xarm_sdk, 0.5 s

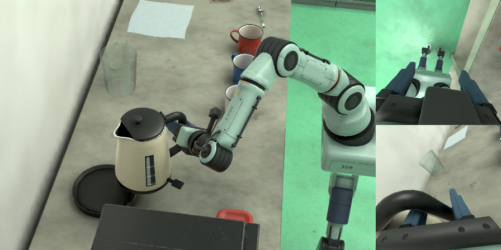R 131 -624 177, -77 -54 -34, -36 81 -47, 47. L 296 -31 369, 0 0 -100, 0 -100 0, 94. Camera 1352 -450 1407, -70 -9 -71, -14 99 2
right.set_servo_cartesian([130.8, -624.2, 176.6, -126.3, -54.7, 155.9])
right.set_gripper_position(424)
left.set_servo_cartesian([296.2, -30.9, 368.9, 180.0, 0.0, 0.0])
left.set_gripper_position(850)

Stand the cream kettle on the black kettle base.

right.set_servo_cartesian([164.2, -721.1, 174.5, -123.7, -51.9, 156.4])
right.set_gripper_position(352)
left.set_servo_cartesian([295.8, -29.7, 369.0, 179.9, 0.0, 0.0])
